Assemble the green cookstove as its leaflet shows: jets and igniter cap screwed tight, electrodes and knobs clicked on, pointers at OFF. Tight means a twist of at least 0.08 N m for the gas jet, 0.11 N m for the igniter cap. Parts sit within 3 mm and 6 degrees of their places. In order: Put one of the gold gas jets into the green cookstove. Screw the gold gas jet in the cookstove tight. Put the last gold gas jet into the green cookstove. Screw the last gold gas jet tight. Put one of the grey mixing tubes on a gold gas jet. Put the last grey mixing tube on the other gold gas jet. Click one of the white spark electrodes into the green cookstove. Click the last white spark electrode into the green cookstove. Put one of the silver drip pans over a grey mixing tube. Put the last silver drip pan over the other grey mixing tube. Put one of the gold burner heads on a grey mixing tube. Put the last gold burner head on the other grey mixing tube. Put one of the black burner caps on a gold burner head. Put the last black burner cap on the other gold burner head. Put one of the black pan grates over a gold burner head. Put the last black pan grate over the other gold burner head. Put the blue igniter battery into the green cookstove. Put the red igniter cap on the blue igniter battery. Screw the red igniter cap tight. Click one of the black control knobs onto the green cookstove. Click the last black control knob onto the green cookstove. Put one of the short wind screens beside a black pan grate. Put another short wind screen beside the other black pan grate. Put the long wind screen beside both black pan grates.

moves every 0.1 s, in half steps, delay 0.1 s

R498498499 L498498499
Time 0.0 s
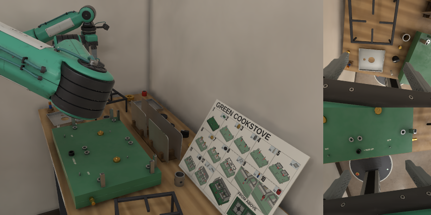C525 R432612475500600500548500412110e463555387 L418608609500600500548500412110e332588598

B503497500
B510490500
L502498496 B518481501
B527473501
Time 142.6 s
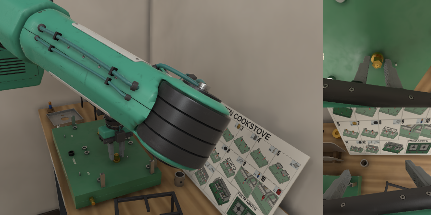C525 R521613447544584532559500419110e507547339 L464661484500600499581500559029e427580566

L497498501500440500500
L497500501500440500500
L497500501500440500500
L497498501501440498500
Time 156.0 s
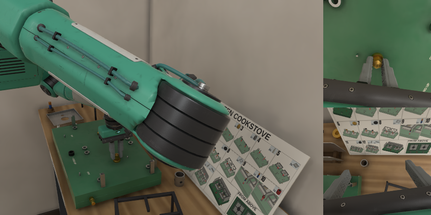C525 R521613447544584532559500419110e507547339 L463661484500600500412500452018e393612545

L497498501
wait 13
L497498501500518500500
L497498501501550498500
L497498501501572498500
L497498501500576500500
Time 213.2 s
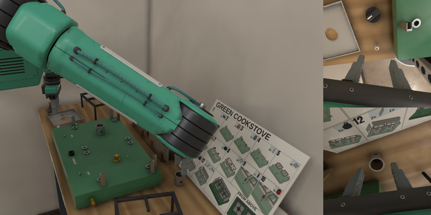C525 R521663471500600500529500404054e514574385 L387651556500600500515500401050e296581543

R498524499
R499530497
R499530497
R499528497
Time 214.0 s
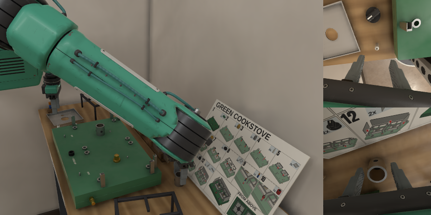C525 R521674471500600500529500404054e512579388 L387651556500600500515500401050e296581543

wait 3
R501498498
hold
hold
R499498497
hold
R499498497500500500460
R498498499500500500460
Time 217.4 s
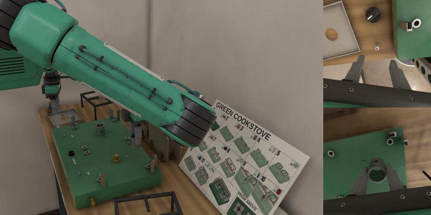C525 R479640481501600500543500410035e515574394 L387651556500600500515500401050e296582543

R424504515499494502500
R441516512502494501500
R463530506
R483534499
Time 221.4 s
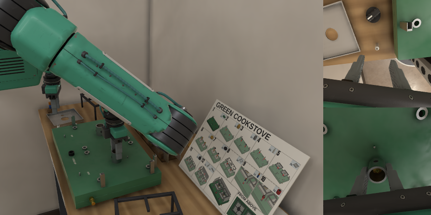C525 R463659484500600500548500412035e507586404 L387651556500600500515500401050e296582543

hold
hold
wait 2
R501482498
R501460498
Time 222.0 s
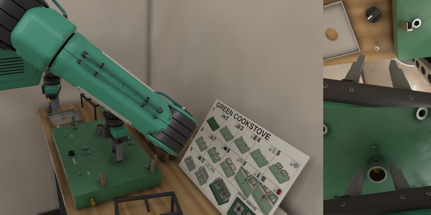C525 R463658484500600500548500412050e507586404 L387651556500600500515500401050e296582543

R502444496
R504432491500500500540
R509434469
R515442445
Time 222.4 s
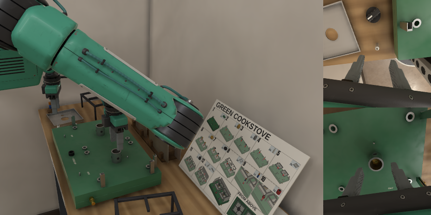C525 R464646483500600500548500412066e510581404 L387651556500600500515500401050e296582543

R519456430
R520466422
R519472419
R517472420
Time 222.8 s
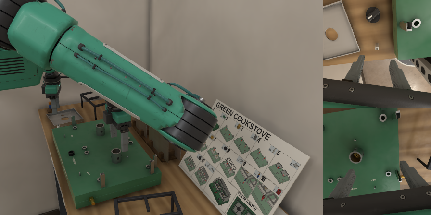C525 R469636467500600500548500412090e515574390 L387651556500600500515500401050e296582543

R519472419
R523472416
R520472417
R519474419
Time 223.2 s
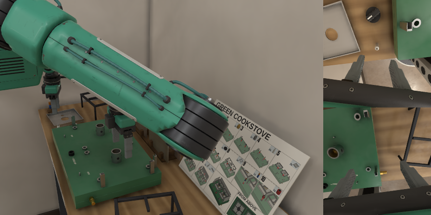C525 R473630450500600500548500412090e515566370 L387651556500600500515500401050e296582543

R521474420
R523474421
R523472421
R522472422
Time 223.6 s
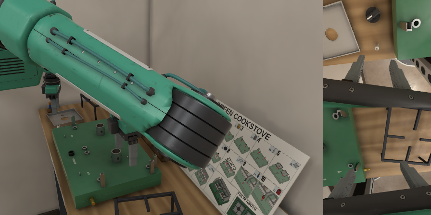C525 R478625432500600500548500412090e511555349 L387651556500600500515500401050e296582543

R518476432
R515482444
R510488456
R506492470
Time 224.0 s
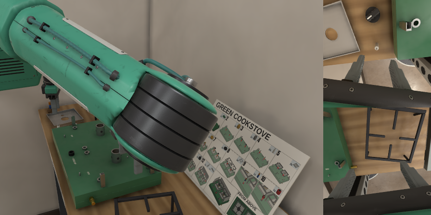C525 R483620418500600500548500412090e502543331 L387651556500600500515500401050e297582543

R502496486
R500498496
hold
hold
hold
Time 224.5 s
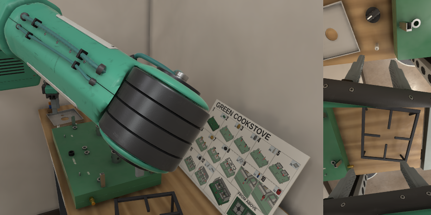C525 R483619415500600500548500412090e498540327 L387651556500600500515500401050e297582543

hold
R496500498
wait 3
L497512501500500500482
L496526500
L496538500
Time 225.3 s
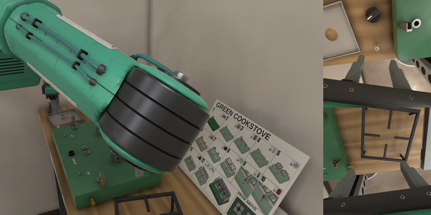C525 R483619415500600500548500412090e498540327 L387652556500600500515500401047e297582543

L497548501
L497554501
L497554501
L500552500
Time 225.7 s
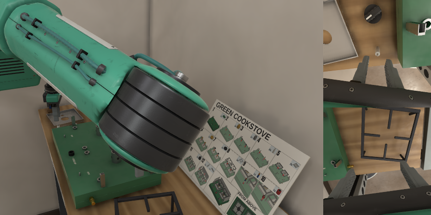C525 R483619415500600500548500412090e498540327 L387662557499600500515500401032e298585541

L500550500
L498536499
L498522499501500498500
hold
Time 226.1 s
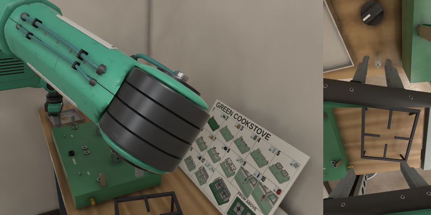C525 R483619415500600500548500412090e498540327 L387673557500600500515500401032e301589539

hold
hold
L498500499500500500468
hold
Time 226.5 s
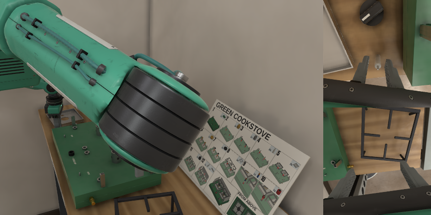C525 R483619415500600500548500412090e498540327 L387674557500600500515500401032e301589538

hold
hold
hold
hold
L498480499
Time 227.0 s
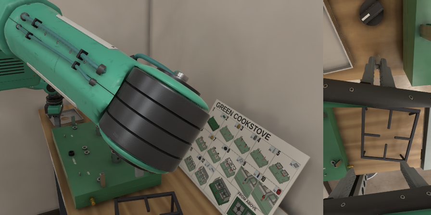C525 R483619415500600500548500412090e498540327 L387674557500600500515500401011e301589538

L500458500
L500442500500498500500
L497434501
L497428501500498500500e485480509
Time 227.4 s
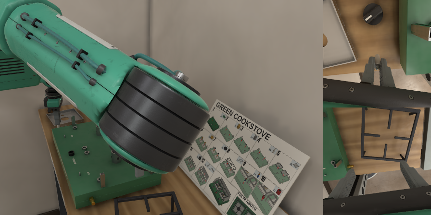C525 R483619415500600500548500412090e498540327 L387665557500600500516500401011e299586540

L500422500500498500500
L502420494500496500500
L512422492500496500500
L537444485500494500500
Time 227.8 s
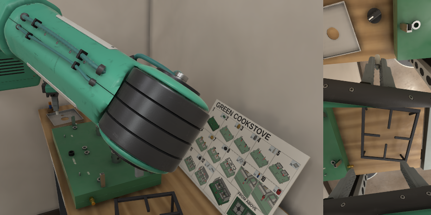C525 R483619415500600500548500412090e498540327 L388647556500600501518501402011e296582542

L562466476500490500500
L575484473499490502500
L579494473498490499500
L577500472498490499500
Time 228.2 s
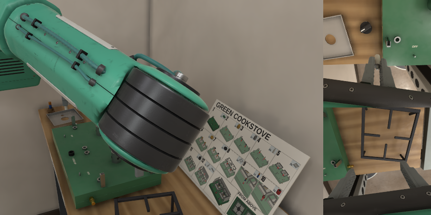C525 R483619415500600500548500412090e498540327 L402641552500600501524501403011e307591546

L575500473500490500500
L576498474500490500500
L579498473501490498500
L577498472499490497500
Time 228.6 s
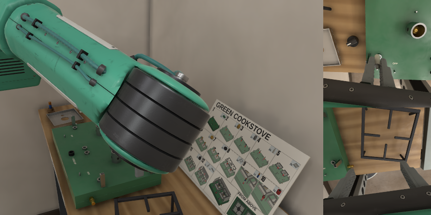C525 R483619415500600500548500412090e498540327 L419641546499600500532500405011e327605545

L576498474498490499500
L576498476500492500500
L575498473501492498500
L572502474501490498500
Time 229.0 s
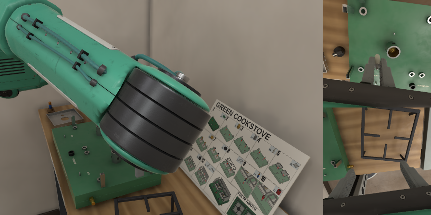C525 R483619415500600500548500412090e498540327 L437641540500600500539500408011e346614542

L567510476500490500500
L544528484
L518542493499498497500
L502540501
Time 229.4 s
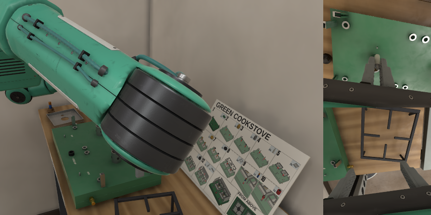C525 R484620415500600500548500412090e498540327 L450645535499600500544500410011e361618538

R495498502 L497532503
L497518501500500500500
hold
hold
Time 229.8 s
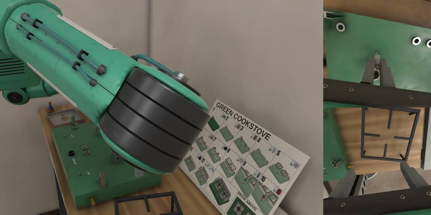C525 R483620415500600500548500412090e498540327 L450651536500600500544500410011e359618537

hold
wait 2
L495500502
L495500502
hold
